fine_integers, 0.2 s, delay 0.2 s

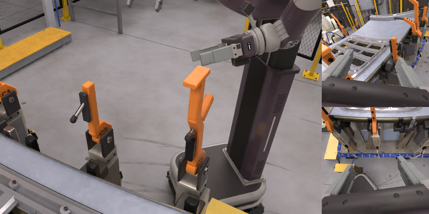R 364 -99 1121, 39 56 -73, 83 -56 1, 94. L 325 337 1139, 97 -7 -21, -16 -90 -41, 94. Camera 615 962 1507, -23 -76 -61, -96 28 2
36428,-9890,112066,-23426,-12441,-9290,9400,32462,33665,113938,-22150,5740,-18110,9400

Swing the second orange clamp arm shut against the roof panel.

36580,-9911,112012,-23402,-12434,-9288,9400,37487,27791,110136,-23523,7047,-14087,5400
